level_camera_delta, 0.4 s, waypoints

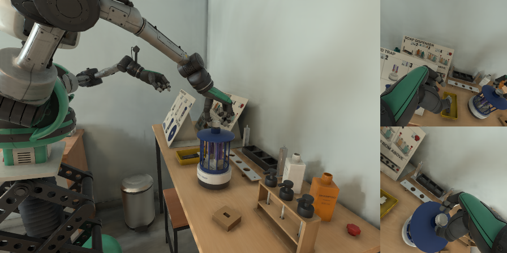R 95 202 657, 0 100 1, 94 0 34, 38, tips 15 20 124, 24 73 125, 6 73 125, -10 39 65, -22 39 59. L -120 117 907, 51 64 -57, -75 0 -67, 17, tips 15 -25 124, 16 -69 125, 7 -43 74, -10 -40 66, -22 -39 60. Camera 442, 0 31 95, 100 0 0

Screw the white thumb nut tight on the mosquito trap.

R500501499500452500494t500502500i500499500m500499500r500502501l501500500 L500500500500500500501t500499500i500500500m499500500r500500499l500501499
